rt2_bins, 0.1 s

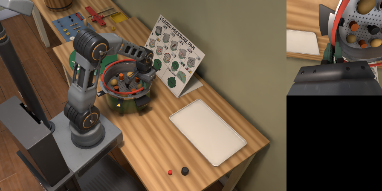R 428 -18 202, 1 -7 -100, -8 99 -7, 8. Base. Camera -262 -660 1254, 46 44 -77, 69 -73 0

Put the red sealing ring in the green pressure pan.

0 127 129 125 128 128 128 255 128 128 128
